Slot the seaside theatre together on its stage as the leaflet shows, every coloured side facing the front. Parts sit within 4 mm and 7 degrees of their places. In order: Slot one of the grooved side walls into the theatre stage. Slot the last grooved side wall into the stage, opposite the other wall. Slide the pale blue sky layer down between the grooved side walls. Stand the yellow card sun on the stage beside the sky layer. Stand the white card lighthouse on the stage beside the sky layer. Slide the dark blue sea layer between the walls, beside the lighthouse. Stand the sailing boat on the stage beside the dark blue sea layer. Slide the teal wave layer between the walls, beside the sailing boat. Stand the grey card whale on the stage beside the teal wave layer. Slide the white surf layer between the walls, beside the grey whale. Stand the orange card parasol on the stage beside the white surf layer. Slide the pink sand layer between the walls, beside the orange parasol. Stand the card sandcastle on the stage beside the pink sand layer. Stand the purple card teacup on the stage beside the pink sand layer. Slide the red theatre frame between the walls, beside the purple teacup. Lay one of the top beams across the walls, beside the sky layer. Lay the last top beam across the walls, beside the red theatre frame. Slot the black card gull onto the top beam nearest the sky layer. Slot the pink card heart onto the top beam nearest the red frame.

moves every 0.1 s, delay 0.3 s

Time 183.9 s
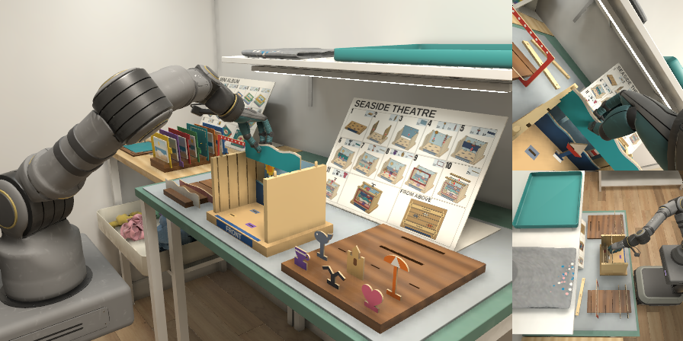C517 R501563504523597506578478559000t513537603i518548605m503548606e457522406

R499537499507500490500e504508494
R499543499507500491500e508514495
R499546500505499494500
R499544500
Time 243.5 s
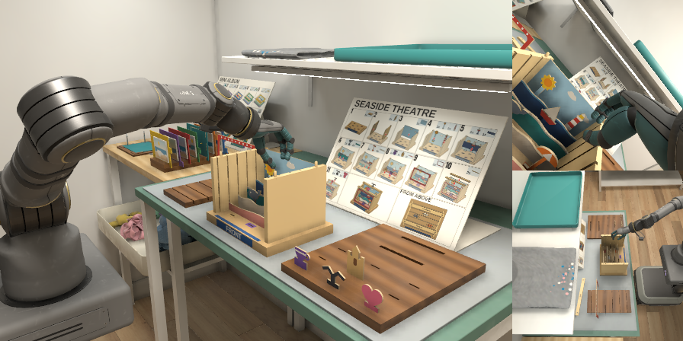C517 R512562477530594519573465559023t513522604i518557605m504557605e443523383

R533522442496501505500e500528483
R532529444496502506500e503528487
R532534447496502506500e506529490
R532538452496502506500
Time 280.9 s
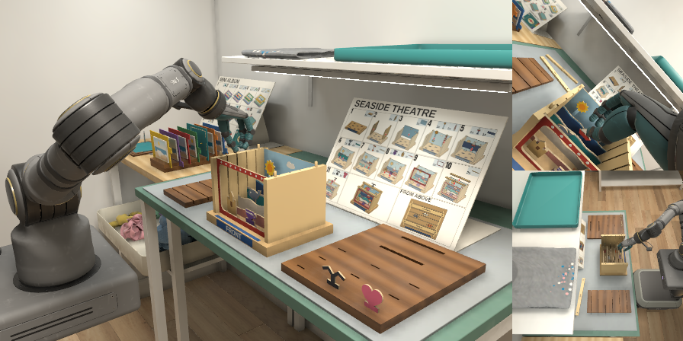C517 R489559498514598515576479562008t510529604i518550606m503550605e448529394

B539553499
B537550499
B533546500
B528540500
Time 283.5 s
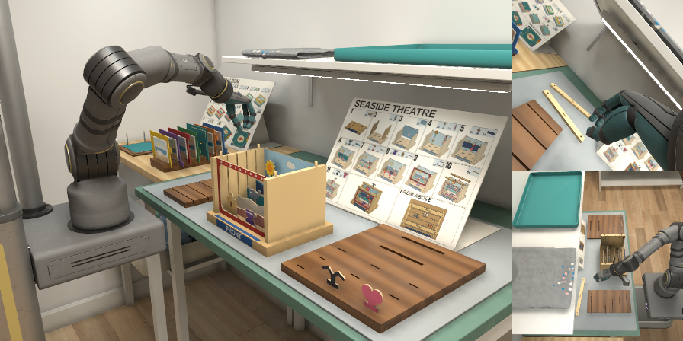C517 R489559553514598515576479562008t511529604i518550606m503550605e437516454

R520549531e521492544
R521552532500501500500t500496500i500503500e529502546
R521551533499505500500e535512546
R521547533498510501500e537520546
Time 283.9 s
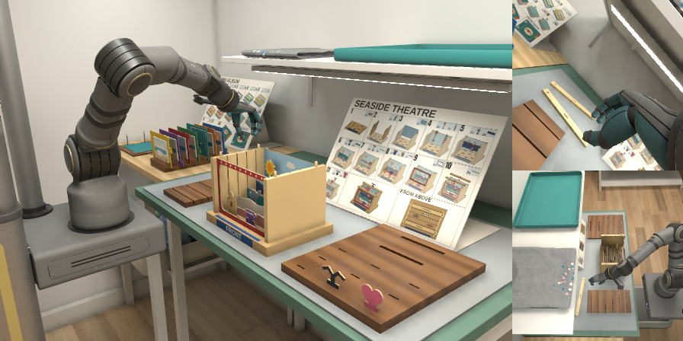C517 R494568559514598515577480561029t513519604i518560605m503560605e440512463

R519540530497512501500e533523543
R515534525497512501500
R511526517497509500500
R507519511498506500500
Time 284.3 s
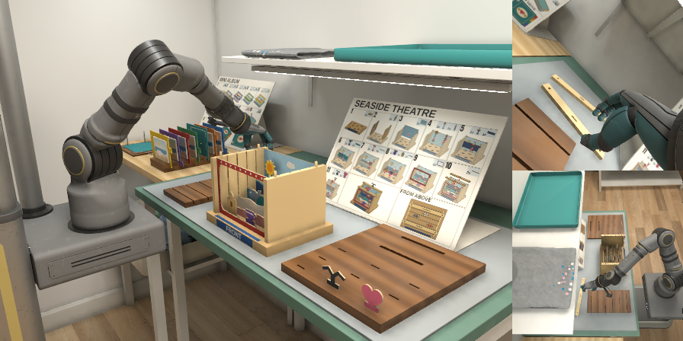C517 R501586571514598513580481557036t513515604i518563605m503564605e452515479

R504511506
R502505502500502500500
hold
hold
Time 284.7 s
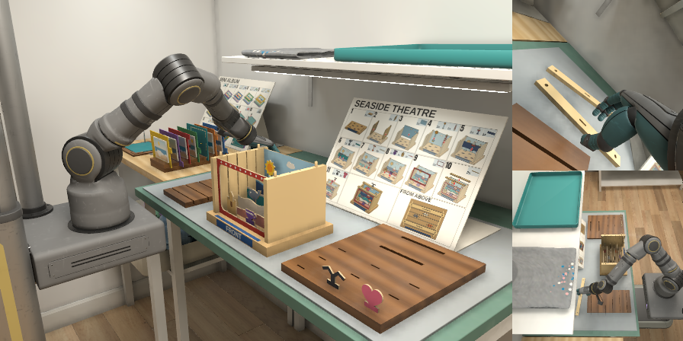C517 R505596577514599508586484548036t513515604i518563605m503564605e459521490

R500500500
Rt501508500i500507500m500507500
Rt502518499i500515500m500516500
Rt502520498m500516500
Rt502519497i500510500
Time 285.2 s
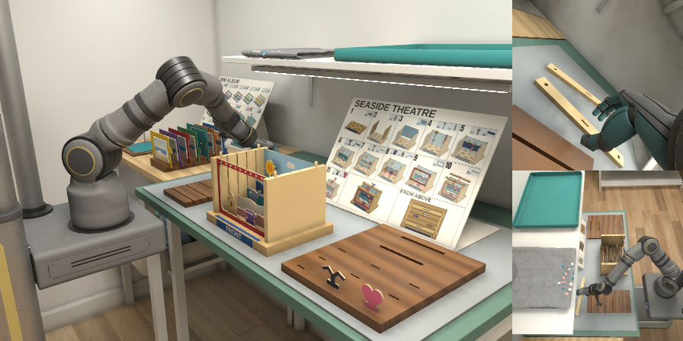C517 R506597578514599507587484547036t513515604i518563605m503564605e460522491

Ri500505500
hold
hold
hold
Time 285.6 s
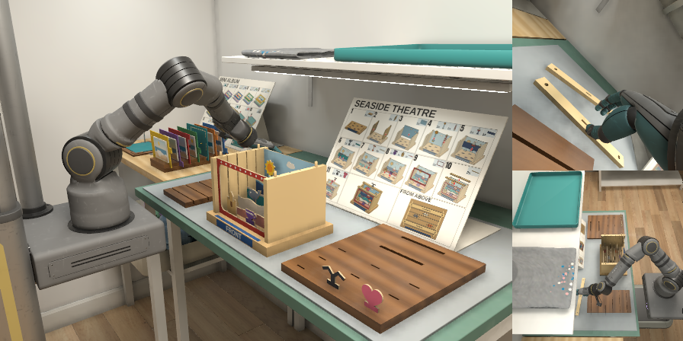C517 R506597578514599507587484547032t515534603i518578605m503580605e460522491

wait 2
R501506500
R500513500
R500519500
R500520500
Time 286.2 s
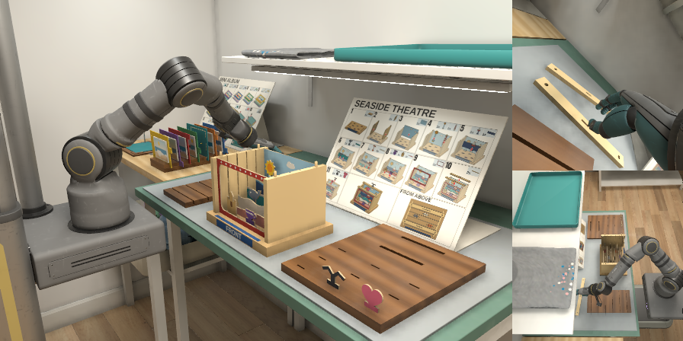C517 R506597578514599507587484547027t516541602i518581605m503581605e460522491

R500517500
R500513500
R500508500
hold
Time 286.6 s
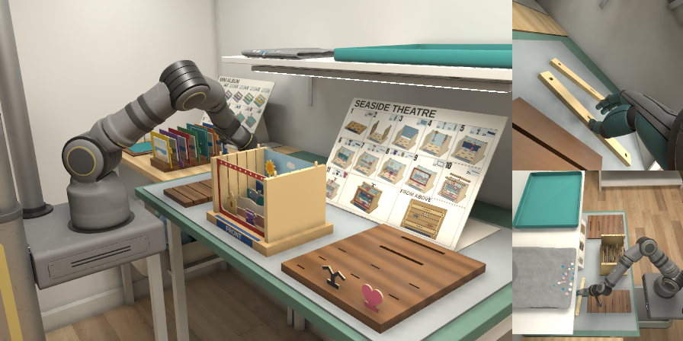C517 R506603578514599507587484547027t516541602i518581605m503581605e462525492

hold
hold
R500496500
R500492500
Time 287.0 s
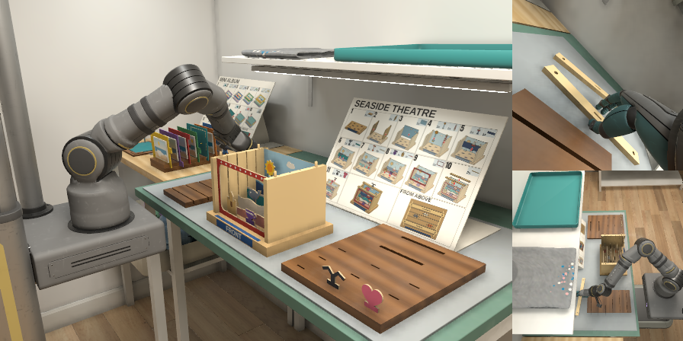C517 R506606578514599507587484547027t516541602i518581605m503581605e463527493

R502488500
R503487501
R502490501
R501494501
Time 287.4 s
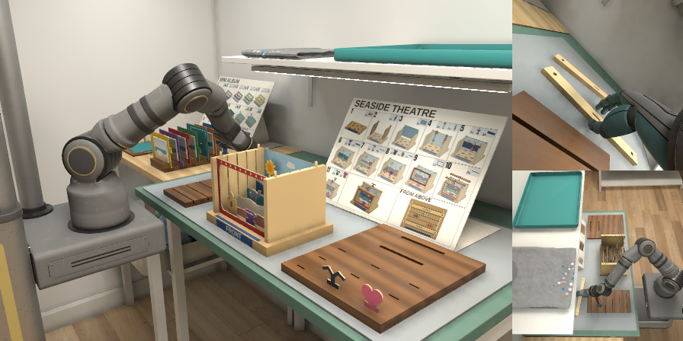C517 R506605578514599507587484547027t516541602i518581605m503581605e462526493

hold
hold
hold
R501500500t498487503i500497500m500496501
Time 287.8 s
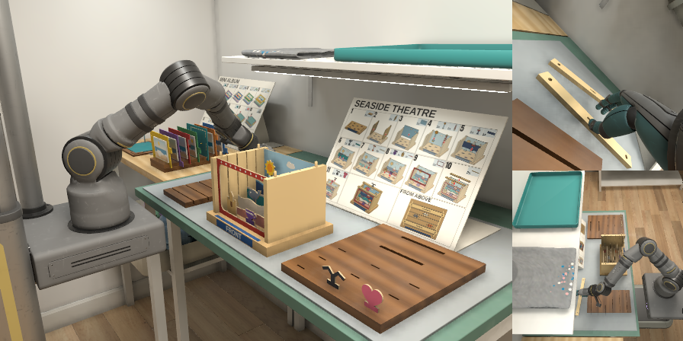C517 R506602579514599507587484547027t516541602i518581605m503581605e461524492

R502500500499500501500t497476503i500492500m500491501
R503500501499500502500i500488500m500488500
R503499501499500502500i500488500m500488500
R503499501499500502500i500489500m500489500
R502499501499500502500t501507499i500498500m501500500
R502499501499500502500t500499500i500499500m500498500
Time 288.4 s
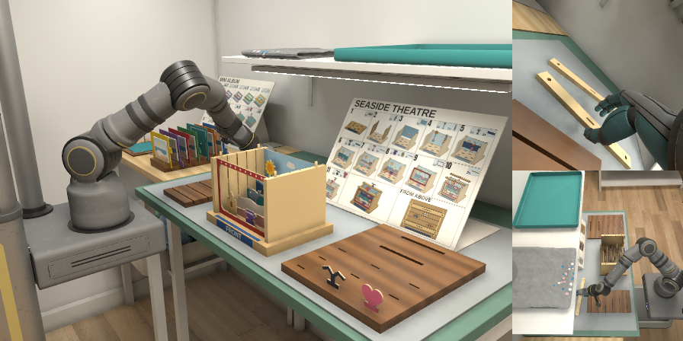C517 R507602579513599507587486547038t513522605i518573605m503573606e461525493

R502499501499500502500t500503499i500496499m500497499
R503499501499500502500t500496500i500496500m500496500
R503500501499500502500
R503499501499500502500m500499500
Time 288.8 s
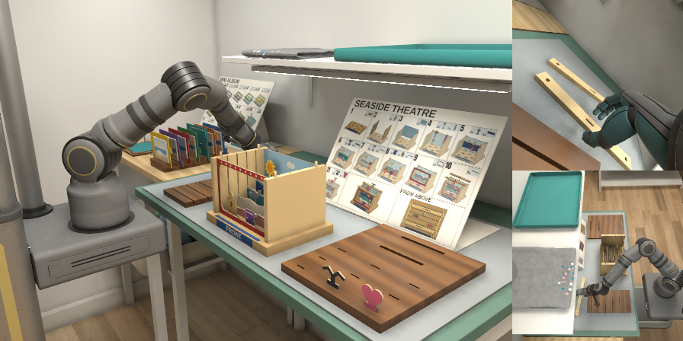C517 R508602579511599505587488547032t513521604i518566605m503567605e462525493

R503499501499500502500
R502499501499500502500
R502499501499500502500
R503499501499500502500
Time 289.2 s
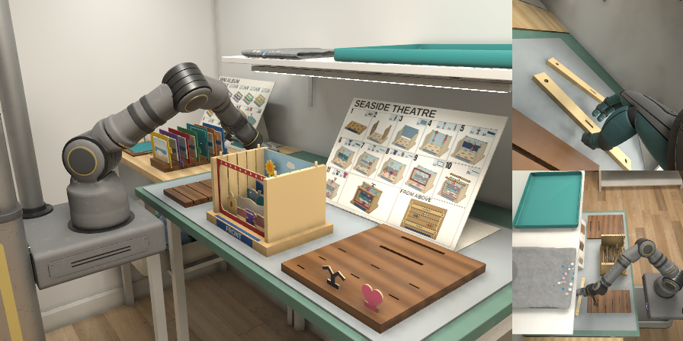C517 R509602580508600504588491547032t513518604i518562605m503563605e462526494

R503499501499500502500
R503499501499500502500
R503499501499500502500
R502500501499500502500
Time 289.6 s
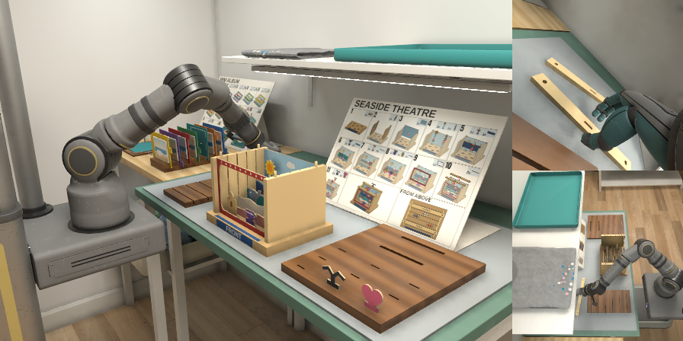C517 R509601580506600503588494547032t513517604i518562605m503562605e463527494

R502501501499500502500
R502504501
R502508500e504508501
R501510500
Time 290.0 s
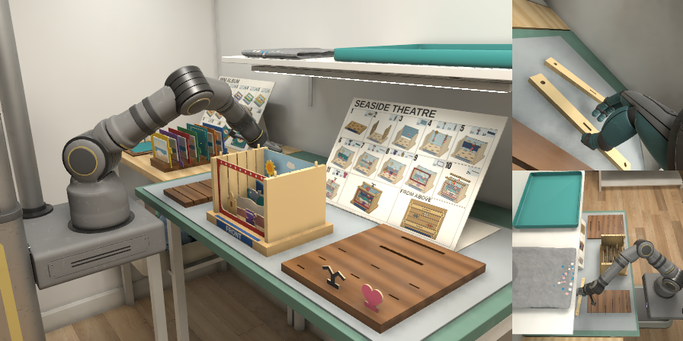C517 R510601580503600502588496547032t513517604i518562605m503562605e463528495

R501510500
R500507500
hold
hold
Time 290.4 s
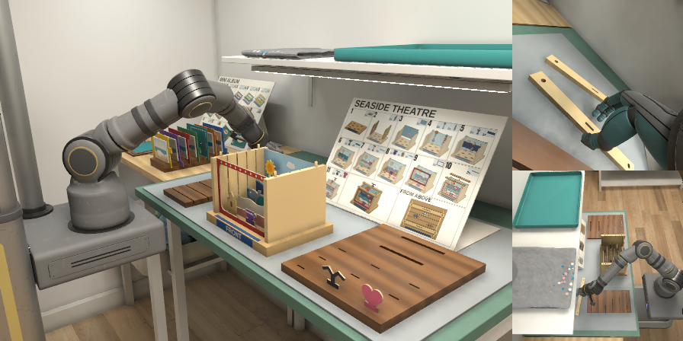C517 R510604581502600501588498547032t513517604i518562605m503562605e464530495

hold
hold
Rt501510500i500490500m500490500
hold
Ri500491500
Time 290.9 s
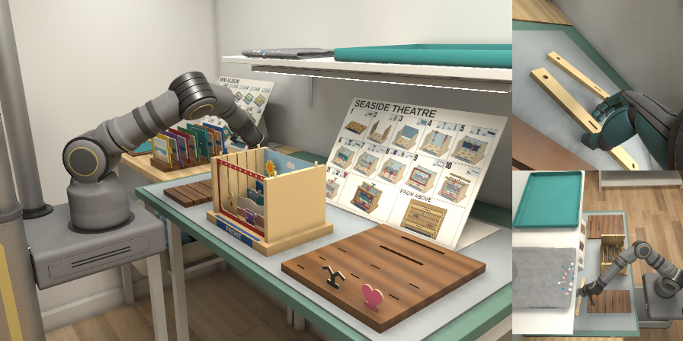C517 R510605581502600501588498547032t513517604i518562605m503562605e465531496

Rt500504500
Rt500507500i500494499m500497500
Rt500510499i500492498m501495499
Rt500513498i499491497m501494499
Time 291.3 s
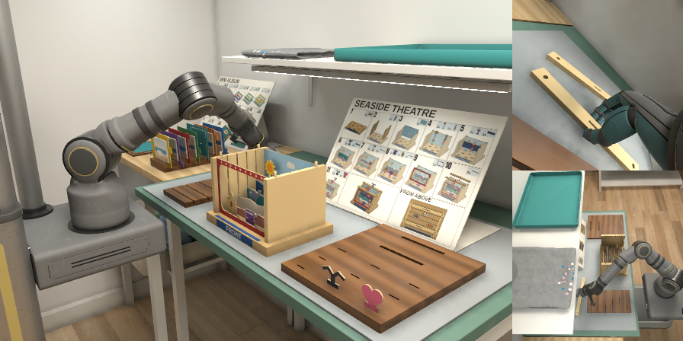C517 R510605581502600501588498547017t514524605i518554606m503554605e465530496

Rt501515496i499489496m501493498
Rt501517495m500493497
Rt500515495i499489495m499493496
hold
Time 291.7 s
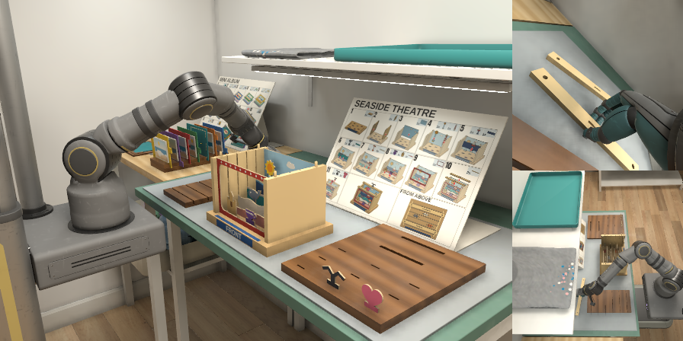C517 R510605581502600501588498547015t513525606i518552606m504553606e465530496

hold
hold
R501499499
R501497499
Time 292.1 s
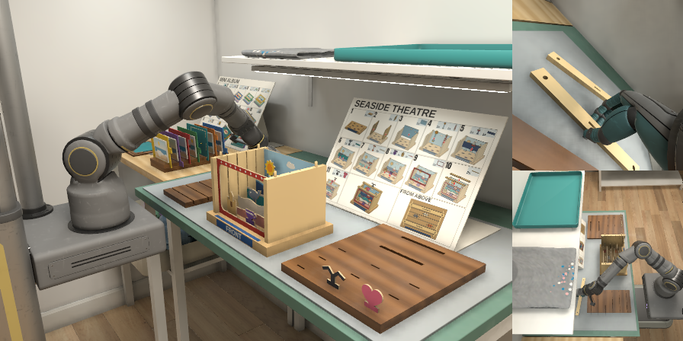C517 R510605581502600501588498547015t513524606i517551605m503551605e465530496

R501493500
R500489500
R500486500
R500486499
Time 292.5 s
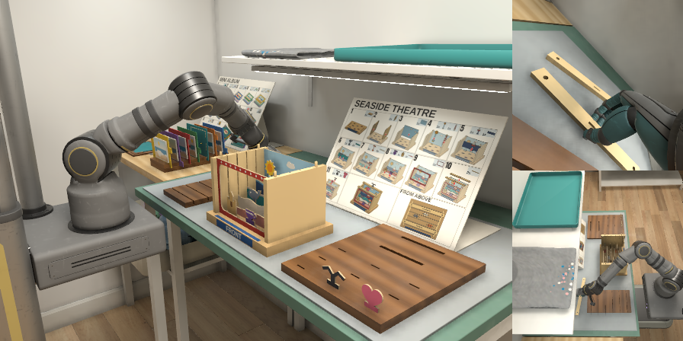C517 R511605581502600501588498547015t513523606i517551604m503551604e465530496

R500490499
hold
hold
hold
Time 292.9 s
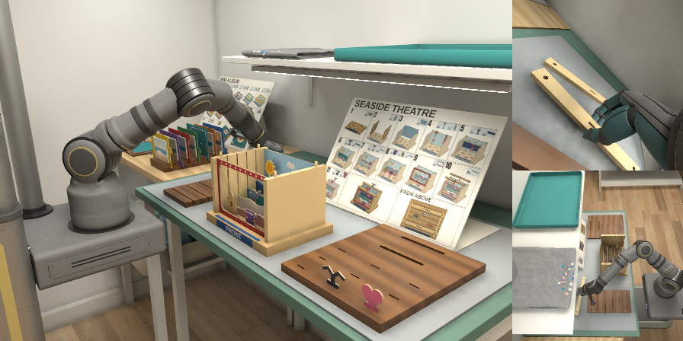C517 R510601581502600501588498547015t513523606i517551604m503551604e464529495

R501493491499499501500
R503487480
R504479466499498501500e492486470
R505475456499498501500e488484461
R506470449e483483456
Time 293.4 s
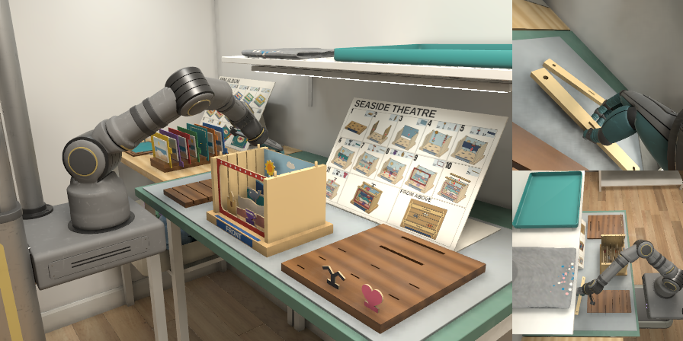C517 R510600580502600501588498548015t513523606i517551604m503551604e463528494

R507467446499499501500e479483456
R507464446e476486457
R508461447e475489459
R508459448500501500500e475493461
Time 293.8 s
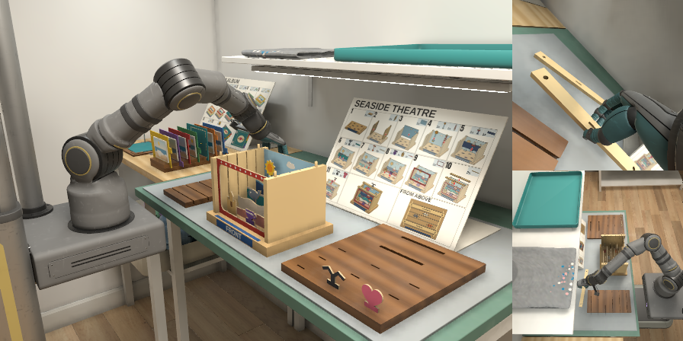C517 R512591566501600500587499549015t513523606i517551604m503551604e459522482

R508457449
R508457450
R507459449
R505464446499498501500
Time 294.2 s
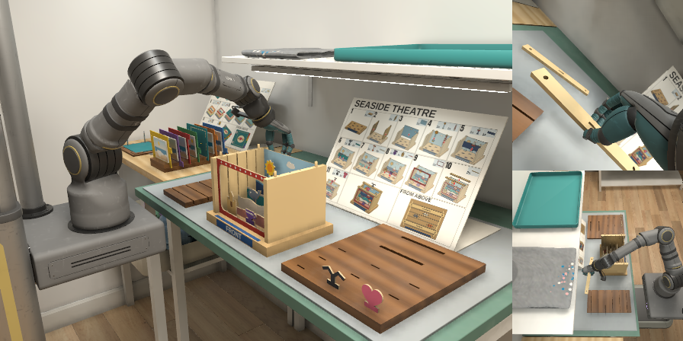C517 R514578548501600500587499550015t513523606i517551604m503551604e450518468

R504469443498496503500e484513469
R502476444496494504500e488516472
R501484447496493504500
R500490454496493504500
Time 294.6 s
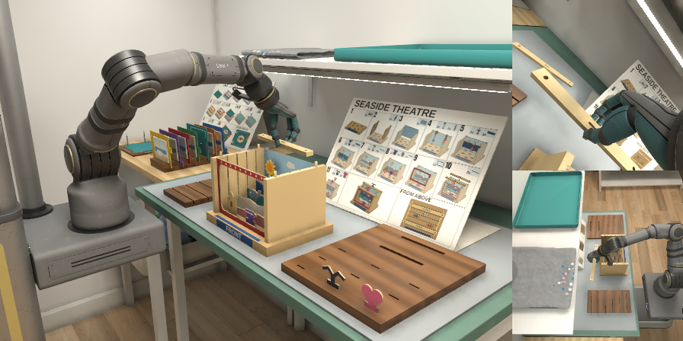C517 R516564530501600500587499549015t513523606i517551604m503551604e442518456

R500495462496494503500
R500500473497495502500
R501505483498497502500
R501508492
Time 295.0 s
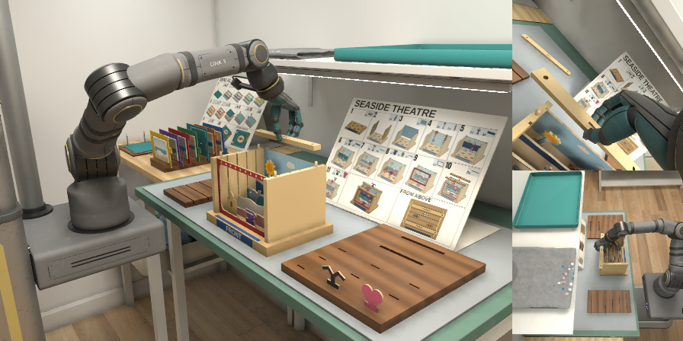C517 R516557511498600496583504556015t513523606i517551604m503551604e438523447

R500509497
R500507500
hold
hold
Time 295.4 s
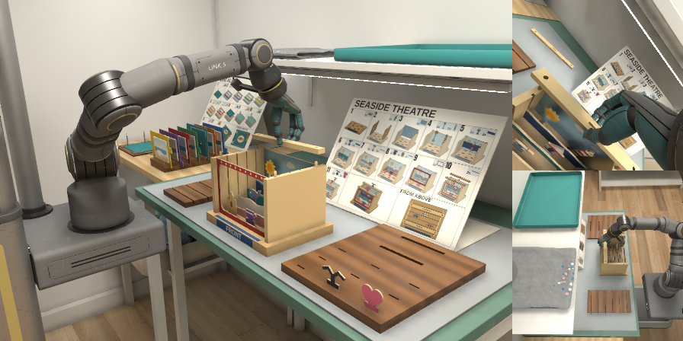C517 R516558503495600493580508560015t513523606i517551604m503551604e436525445

hold
hold
hold
hold
R500500500
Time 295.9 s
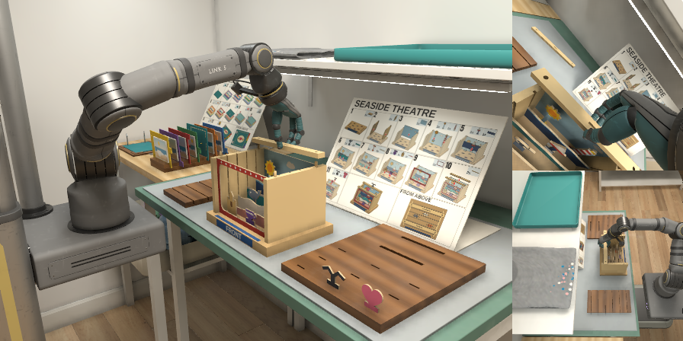C517 R516560503495600493580508559015t513523606i517551604m503551604e436526444

R500501500
R500502501
R500502501
R500503501
R500503500
R500503500
R501503501499500500500
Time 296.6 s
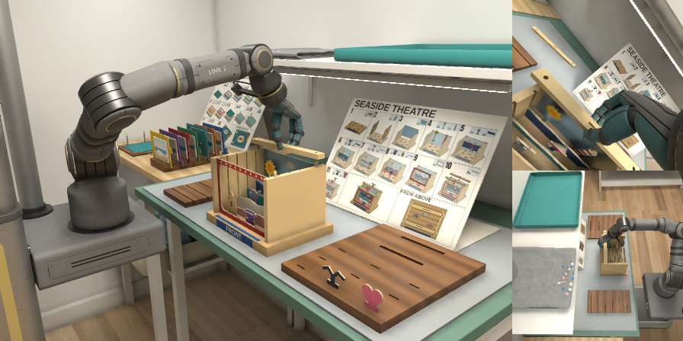C517 R516561503495600493580508559015t513523606i517551604m503551604e436526444

R501502501
hold
R500500500499500501500
hold
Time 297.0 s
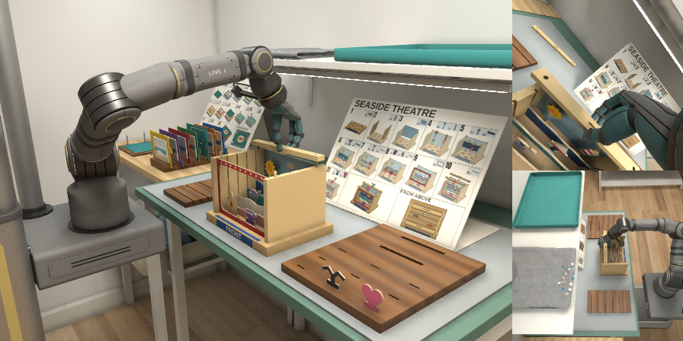C517 R516562503495600492580508559015t513523606i517551604m503551604e436526444

hold
R500500500500500500500
hold
hold
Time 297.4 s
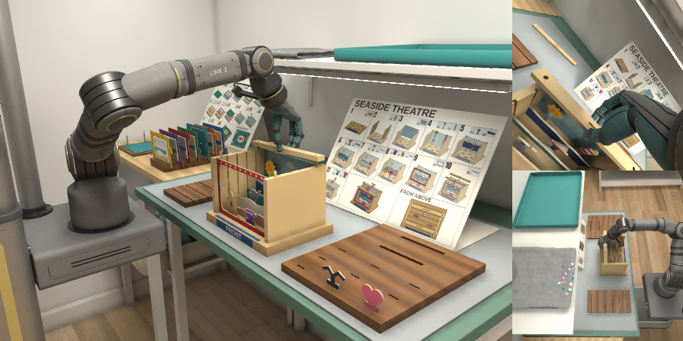C517 R516562503494599491580510559015t513523606i517551604m503551604e437526445

R501500501
R501501501
R501503501
hold
R500503500
R500503500
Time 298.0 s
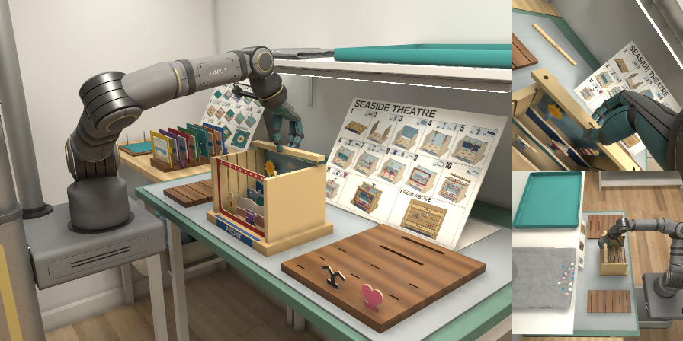C517 R516562503495599492580509559015t513523606i517551604m503551604e437526445

R500504500
R501503500501500501500
R501503500502500501500
R501503500502500502500
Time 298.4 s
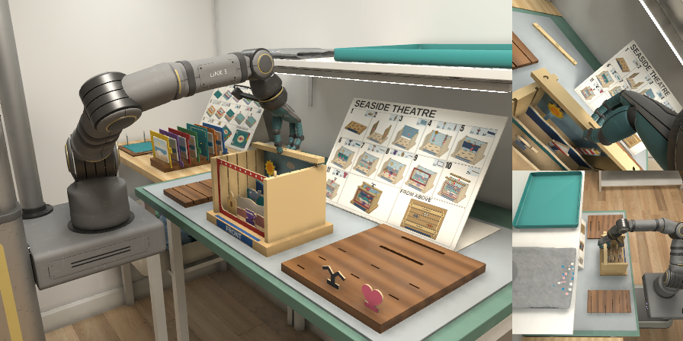C517 R516564503495599491580510559015t513523606i517551604m503551604e436526444

R501503500502500502500
R501502500
hold
hold
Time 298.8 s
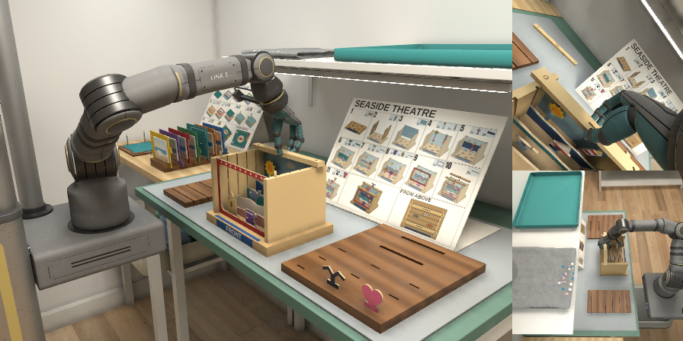C517 R516565503493600493580509560015t513523606i517551604m503551604e437527444

Rt497487498i499509499m500510499
Rt497485497i499508499m500509498
Rt498486498i499508499m500509498
Rt499492499i500506501m500504501
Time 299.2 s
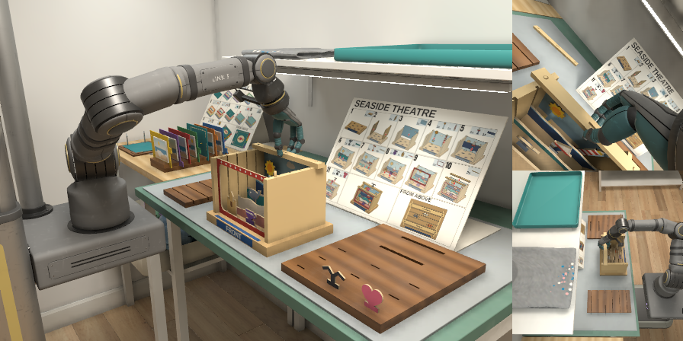C517 R516565503492600494580510560015t513523606i517550604m503551604e437527444

Rt500503501i501501502m500500503
Rt500508501i502499502m501498503
Rt500509501
Ri501498500
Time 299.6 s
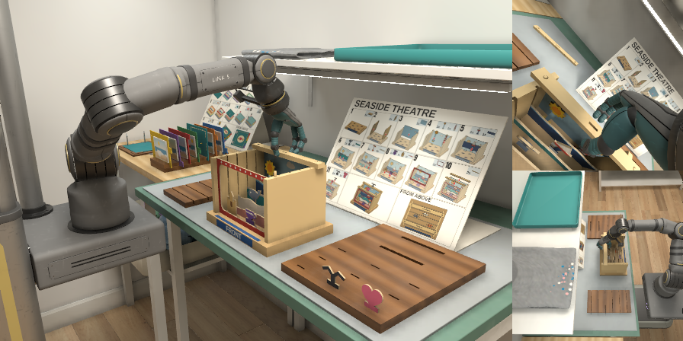C517 R516565503492600494580510560038t510509603i516559603m503560602e437527444

Rm500499500
hold
Rt500501500
hold
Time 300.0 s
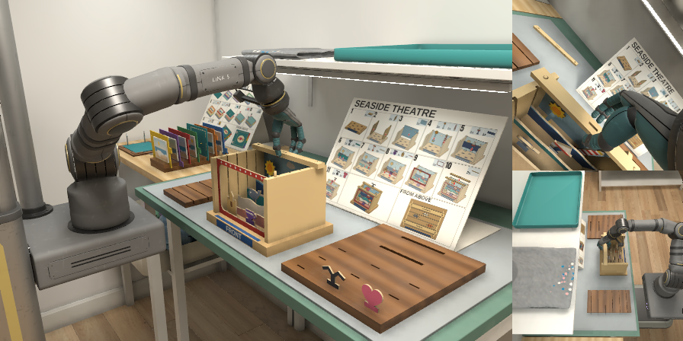C517 R516565503492600494580510560028t510517604i518558605m504558605e437527444

hold
R500491504t502499500i500504500m500504500
R501482510500499499500t502498500e505497505
R503480526501498498500t502498500
R506485543502496498500
R508496557503495497500
R508505563504494496500
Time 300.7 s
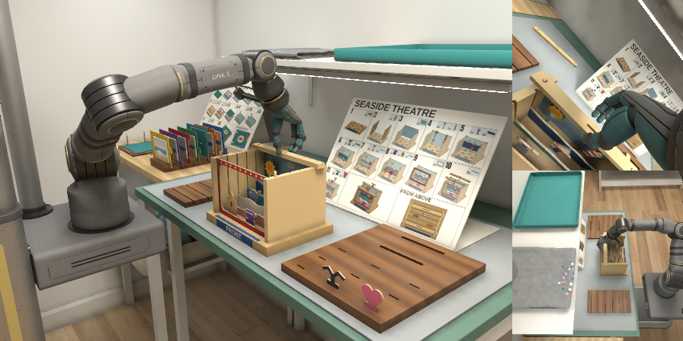C517 R516563504492600494580510560030t512518605i518561605m503561605e438527445

R507515564504493495500
R507523562504493495500e527506526
R506531560503494496500e527509527
R506536558503496497500e526510529
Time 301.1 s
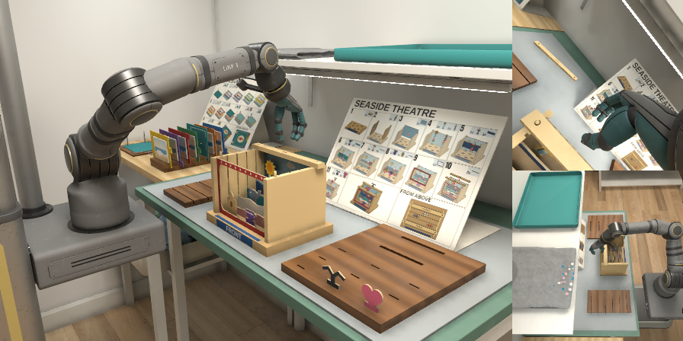C517 R519560522496600497576505564032t512517605i518562605m503562605e445525452

R505538557e525509534
R504539556e524510538
R504538557
R503536558
